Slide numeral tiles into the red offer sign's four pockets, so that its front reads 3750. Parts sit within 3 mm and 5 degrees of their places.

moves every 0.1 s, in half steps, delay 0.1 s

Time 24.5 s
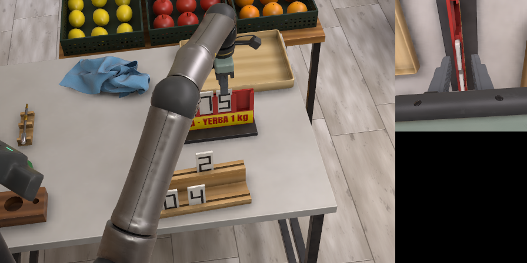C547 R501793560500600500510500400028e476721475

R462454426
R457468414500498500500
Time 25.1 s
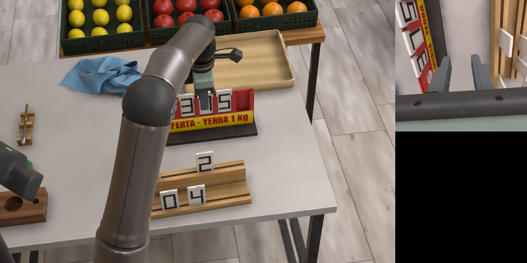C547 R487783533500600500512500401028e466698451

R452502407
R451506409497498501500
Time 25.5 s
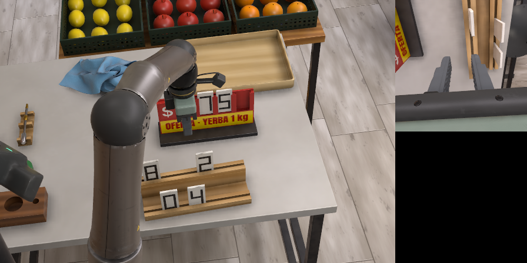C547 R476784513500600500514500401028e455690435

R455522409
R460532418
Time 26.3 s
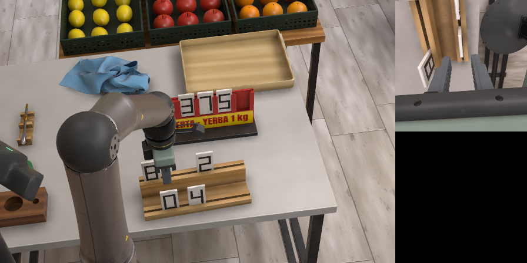C547 R464798489500600500515500401028e444686419

hold
hold
R502518501
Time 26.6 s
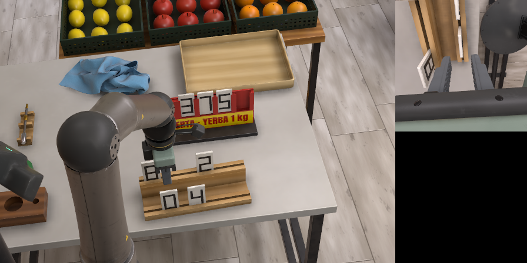C547 R464798489500600500515500401028e444686419

R502540501
R499558502
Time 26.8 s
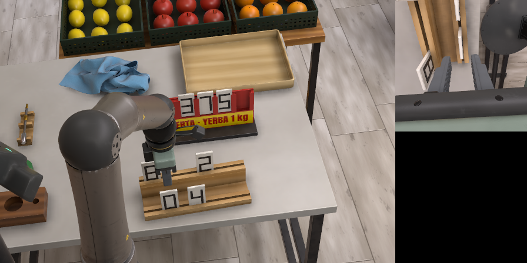C547 R464801489500600500515500401028e444686420

R497568501
R499560502
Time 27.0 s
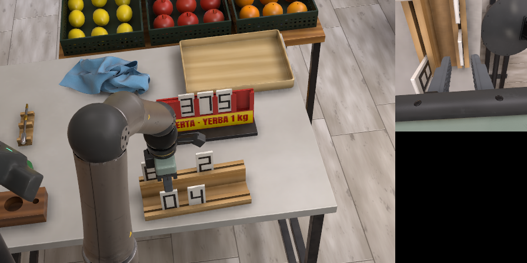C547 R464808489500600500515500401028e447687424

R500542500
R500520500
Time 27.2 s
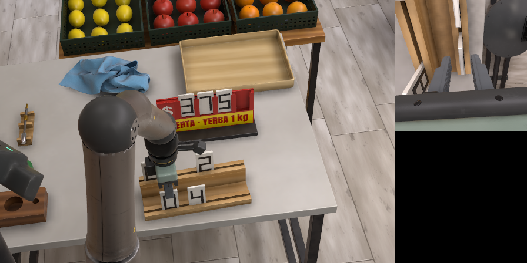C547 R464814489500600500515500401028e451688429

hold
hold
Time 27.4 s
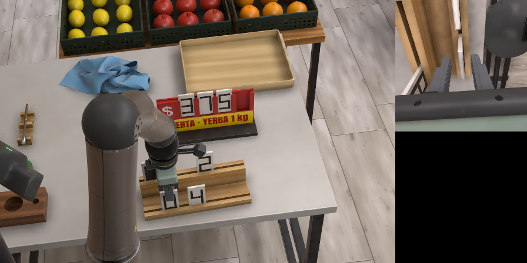C547 R464816489500600500515500401028e452688432

R498500499500498500472
hold
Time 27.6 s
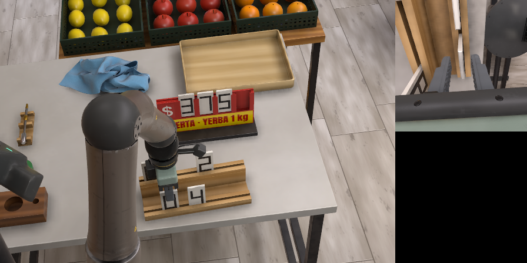C547 R464816489500600500515500401028e452688431

R500500500
hold
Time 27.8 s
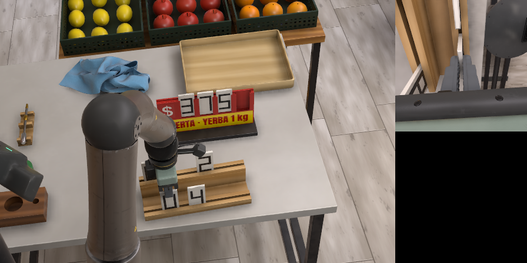C547 R464816489500600500516500401005e452688431

R500496500
R500480500
R501458503
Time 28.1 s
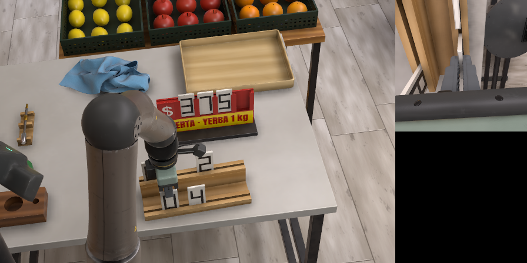C547 R464815489500600500516500401005e452688431

R504432509501502498500
R510410519
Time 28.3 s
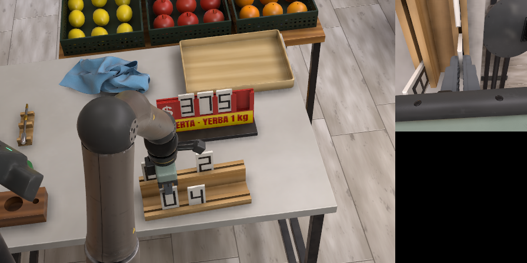C547 R464811489500600500516500401005e450687428

R520404531
R530410545499500497500
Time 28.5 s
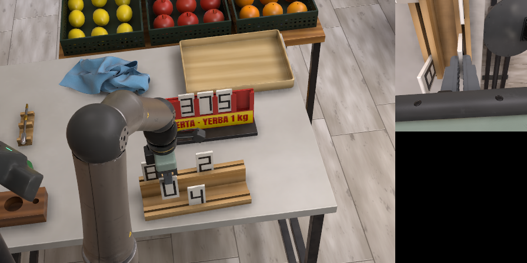C547 R465801491501600501515500401005e446686422

R541420560499502497500
R549430571499502497500
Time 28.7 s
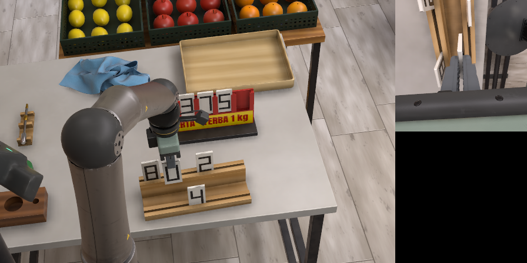C547 R468791496501600500515500401005e445686421

R553442580499502497500
R555450585500502496500e547516556
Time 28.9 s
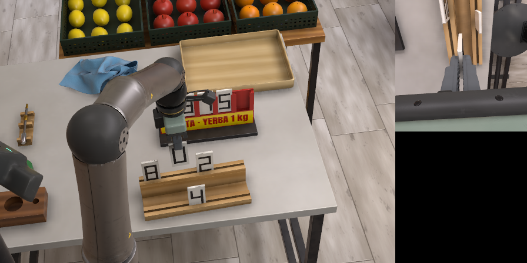C547 R473783503502600500514500401005e448687425

R558458587e553522562
R563466587502502496500e551528565
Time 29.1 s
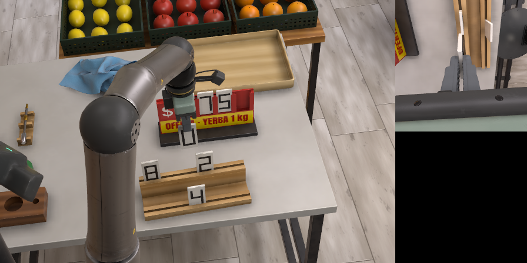C547 R479777513504600500514499401005e453688431

R559474590502502496500
R558478592502502496500
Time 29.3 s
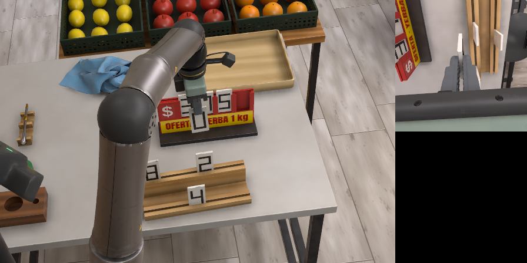C547 R486773522504600500513499401005e459691438

R562486593502502496500
R563494594502502496500
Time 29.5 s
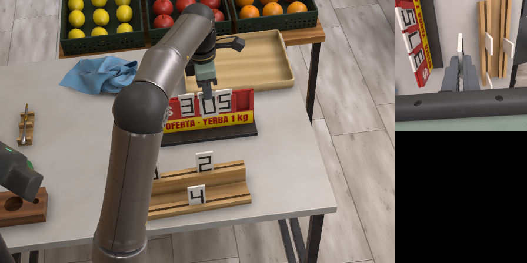C547 R493770532506600500512499401005e464696446

R563502594
R560510592502500496500
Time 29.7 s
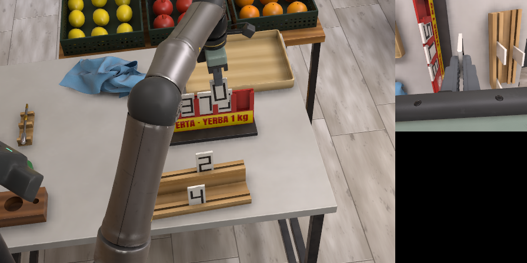C547 R500769542507600500511499401005e469702456

R553526584
R546540572502502496500
